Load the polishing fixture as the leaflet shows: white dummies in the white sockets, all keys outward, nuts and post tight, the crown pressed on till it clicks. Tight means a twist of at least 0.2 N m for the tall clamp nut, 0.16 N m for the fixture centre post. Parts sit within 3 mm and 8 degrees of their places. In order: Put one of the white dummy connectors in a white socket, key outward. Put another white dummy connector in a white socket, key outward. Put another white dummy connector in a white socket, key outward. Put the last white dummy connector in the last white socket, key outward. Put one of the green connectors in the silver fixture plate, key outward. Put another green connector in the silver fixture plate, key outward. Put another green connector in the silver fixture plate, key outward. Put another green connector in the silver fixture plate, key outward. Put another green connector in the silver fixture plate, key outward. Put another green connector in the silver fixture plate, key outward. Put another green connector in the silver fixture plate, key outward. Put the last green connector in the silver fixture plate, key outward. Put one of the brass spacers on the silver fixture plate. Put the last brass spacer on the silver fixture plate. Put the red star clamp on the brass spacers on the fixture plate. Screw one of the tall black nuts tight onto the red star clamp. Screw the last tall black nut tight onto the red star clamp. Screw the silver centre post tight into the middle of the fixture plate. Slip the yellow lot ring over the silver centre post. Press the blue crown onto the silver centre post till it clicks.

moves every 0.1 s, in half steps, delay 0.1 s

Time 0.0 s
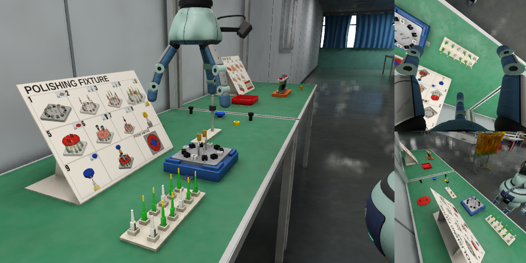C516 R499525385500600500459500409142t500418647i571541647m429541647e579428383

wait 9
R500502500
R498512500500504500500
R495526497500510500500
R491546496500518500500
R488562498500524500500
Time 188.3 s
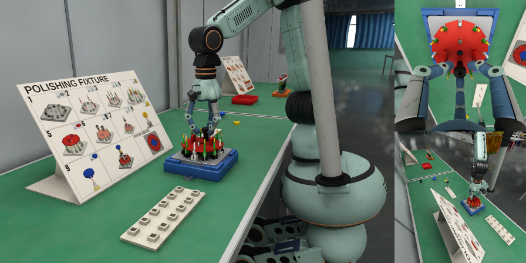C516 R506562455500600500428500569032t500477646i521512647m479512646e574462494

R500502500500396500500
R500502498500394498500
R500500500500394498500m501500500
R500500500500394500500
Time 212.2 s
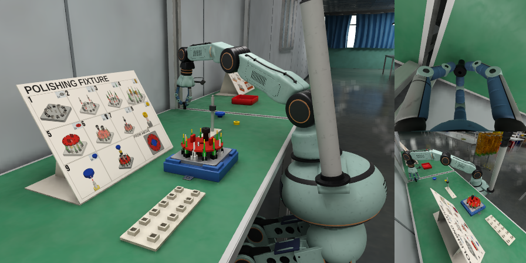C516 R485574628492599510456505410022t500481646i517509646m484509646e541507550

R508484396498472498500
R510488388498470498500
R510488388499470496500
R510486390499472496500
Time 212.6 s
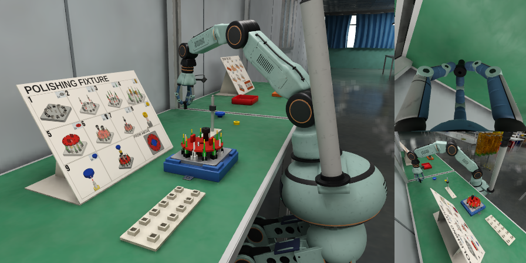C516 R486571605492599508476506403022t500481646i517509646m484509646e546487533

R509486392496472497500
R509486392496472497500
R507486391496472497500
R508488389496470497500
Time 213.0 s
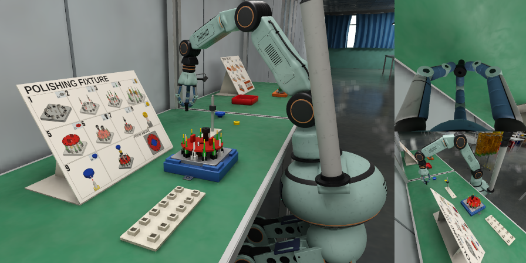C516 R489568581492600506498506400022t500481646i517509646m484509646e553475518

R507490391496470497500
R509488392496472497500
R509484392498472500500
R511482392498472500500
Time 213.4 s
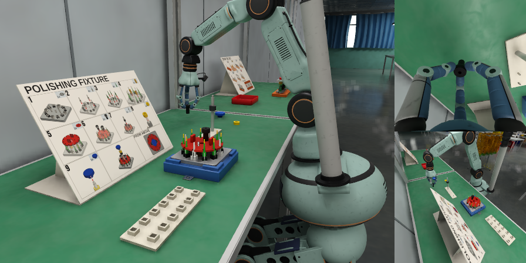C516 R490565557492600503520505402022t500481646i517509646m484509646e561467506

R511484394496472499500
R509486394496470499500
R507488393496470499500
R509488394498472500500
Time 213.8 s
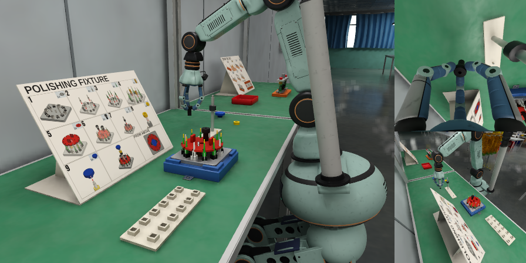C516 R493562533492600501541504409022t500481646i517509646m484509646e571463498

R509486394498472500500
R509486392496472499500
R509488394496472499500
R507488391498470500500
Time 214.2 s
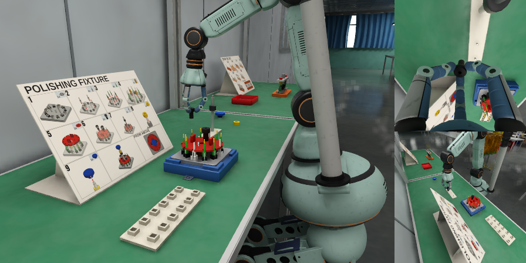C516 R495559509492600499560504420022t500481646i517509646m484509646e579461495

R506484389498470500500
R506484389496472499500
R508484389496472501500
R510486390496472501500
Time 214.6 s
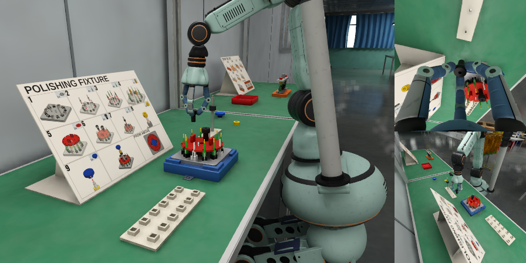C516 R497556485492600497576504435022t500481646i517509646m484509646e582461497

R510486388496472501500
R508488389498470502500
R509488392498470502500
R508494398496474501500
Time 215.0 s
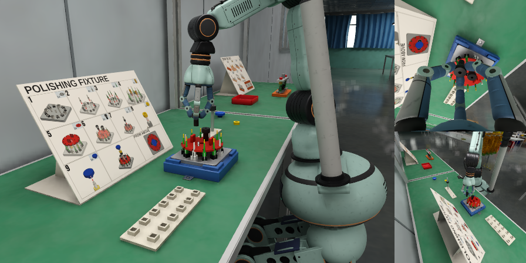C516 R499553461492600495588505454021t500481646i517509646m484509646e579461497

R507506404496476499500
R503520433498482500500
R498532469
R498526491498498500500
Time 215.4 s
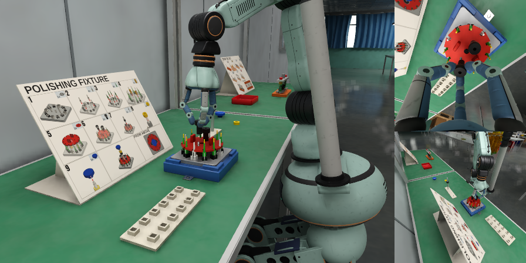C516 R501556444492599493595505468022t500481646i517509646m484509646e573462494

hold
hold
hold
hold
R498500500504500501500
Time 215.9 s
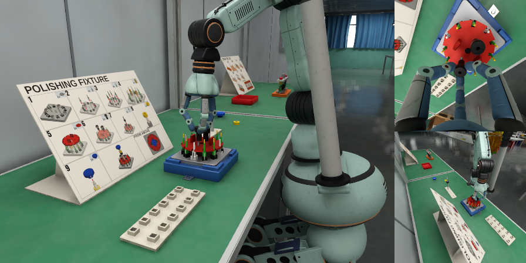C516 R501558444493599492595504468022t500481646i517509646m484509646e572462493

R498502500506500501500
R500504500
R500506500502500500500
R500508500
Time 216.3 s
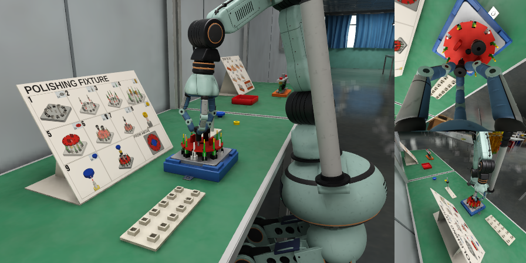C516 R501559444492600494595506468022t500481646i517509646m484509646e571462493

R500508500
R502510500i493498497
R502512500
R500510500
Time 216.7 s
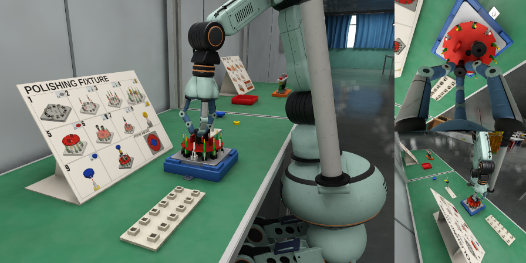C516 R501561444492600495595506468021t500481646i516509646m484509646e571463492

R500510500
hold
hold
Rt500504498i496499498m504498498
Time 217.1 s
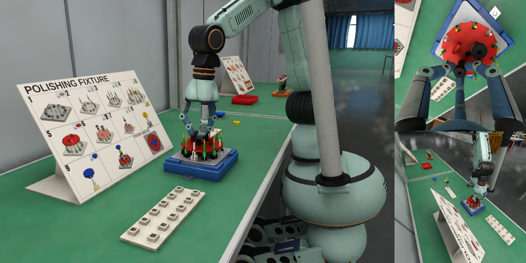C516 R501562444492600495595506468022t500481646i516509646m484509646e570463492

Rt500501500i499500500m501499500
Rt500499500i501500500m499501500
Rt500497500i503502500m497502500
Rt500497500
hold
R500500500500500498500
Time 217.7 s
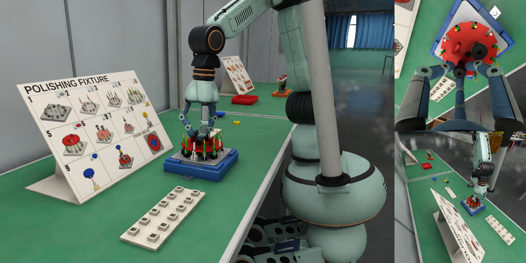C516 R501562444492600495595506468028t500478646i519511646m481510646e570463492

R498496500506500491500m499501500
R498492500511500484500t500499500
R498494498509500487500i501501501
hold
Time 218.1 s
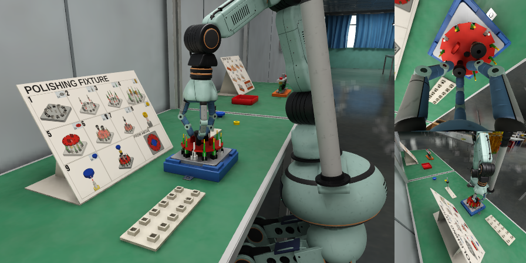C516 R501561444500600500595500468029t500477646i519511646m480511646e566464489

hold
Rt500505500i496498500m503499500
hold
Ri495497500m503498501
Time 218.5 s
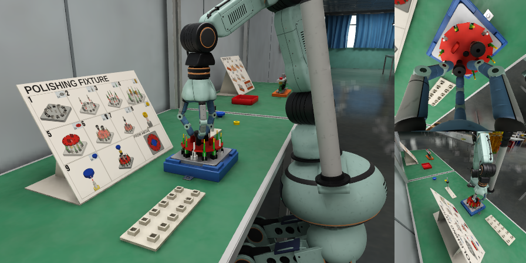C516 R501561444500600500595500468027t500479647i519511647m481511646e566464489

Rt500499500i496497500m503498501
R500500500i498499500m504498500
Ri500500499m505497500
Rt500505499i495497498m504498498
Rt500508497i491495495m508496495
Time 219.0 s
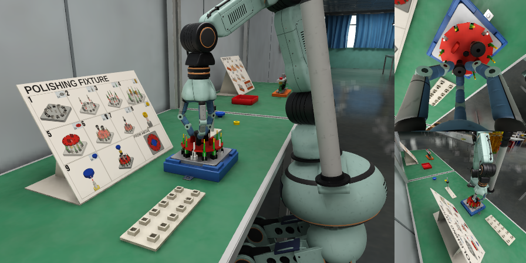C516 R501561444500600500595500468021t500480647i516509647m484509647e566464489

Ri491495497m507496496
Ri491495496m508495496
R500502500
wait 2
R500502500500544500500t500507497i490495495m510495495
R498502500500588500500t500506498i491496496m508496496
R498502500500602500500m508495496
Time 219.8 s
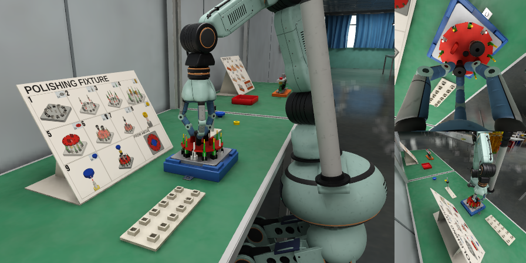C516 R501561444500600500585500448021t500481646i515509646m484509646e566464489

R500500500500604500500t500507497i489495495m509494495
R500502500500602500500t500508497i488494494m510493495
R500502500500604500500m511493495
R500500500500604500500i488494494
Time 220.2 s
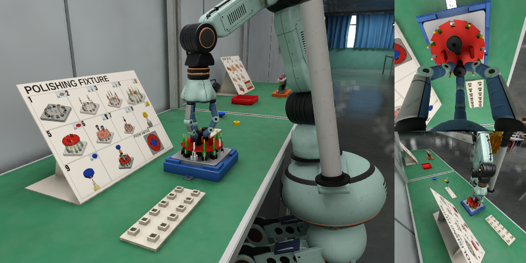C516 R501562444500600500524500403021t500481646i515509646m484509646e566464489

R500500500500606500500
R502500500500604500500
R502500502500604500500
R502500500500602500500
